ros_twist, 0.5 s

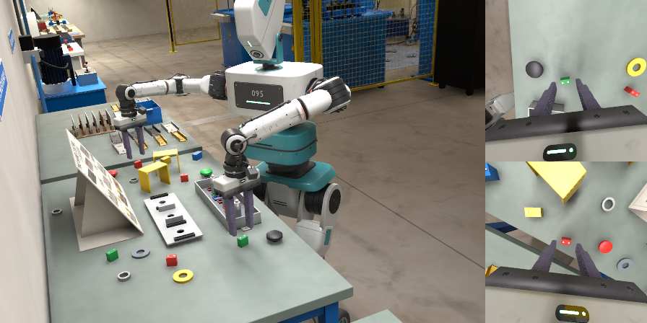R 258 -557 912, 0 0 -100, 99 -17 0, 50. L 554 197 912, 0 0 -100, 97 -26 0, 50. Base. Camera 1530 970 1606, -74 -57 -37, -58 81 -8

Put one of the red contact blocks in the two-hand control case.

right_twist: {linear: {x: 0.001, y: 0.004, z: -0.066}, angular: {x: 0.00, y: 0.00, z: 0.01}}
right_gripper: {position: 0.050}
left_twist: {linear: {x: 0.000, y: 0.000, z: 0.000}, angular: {x: 0.00, y: 0.00, z: 0.00}}
left_gripper: {position: 0.050}
cmd_vel: {linear: {x: 0.000, y: 0.000}, angular: {z: 0.000}}
